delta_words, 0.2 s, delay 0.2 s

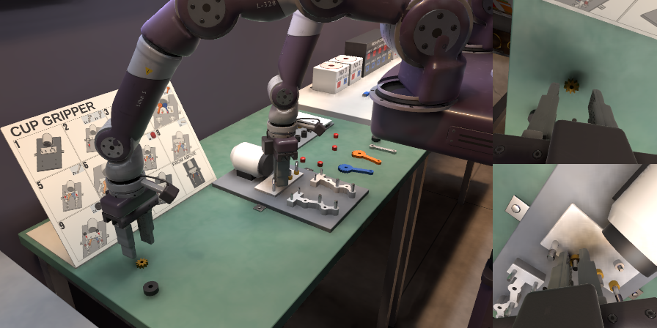R 72 533 918, -1 100 0, -22 0 98, 13. L -222 522 663, 1 100 0, 52 0 85, 39. Base. Camera 571, -1 47 88, 100 2 0

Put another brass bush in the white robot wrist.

R down 4 tipaway 0 open 15 L right 0 B500500500
